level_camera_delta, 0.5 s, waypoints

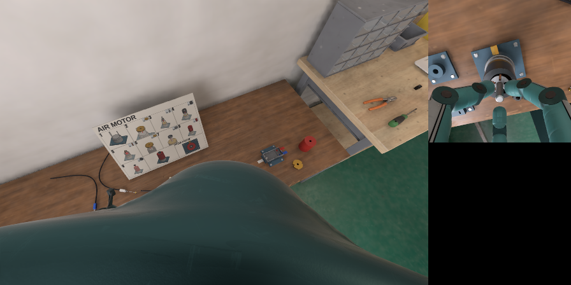R -338 752 31, 0 100 0, 94 0 -35, 25, tips 0 -16 152, 14 8 152, -26 15 152. Base. Camera 868, 0 90 44, 100 0 0

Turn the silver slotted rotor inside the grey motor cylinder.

R500486501500500500511t500500500i500500500m486508501 B500500500
